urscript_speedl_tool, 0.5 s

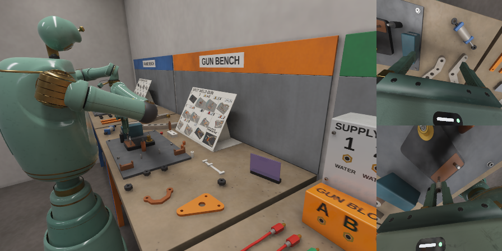R -351 339 1044, -1 100 0, -3 0 -100, 14. L -453 243 1263, 0 100 0, -48 0 88, 110. Base. Camera 1287, -2 30 95, 100 6 0

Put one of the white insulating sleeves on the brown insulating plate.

speedl(in_tool([0.002, -0.001, 0.023, 0.00, 0.00, 0.00]), a=5) # right
rq_move(255) # right
speedl(in_tool([0.000, 0.000, 0.000, 0.00, 0.00, 0.00]), a=5) # left
rq_move(0) # left
set_base([0.000, 0.000, 0.000])
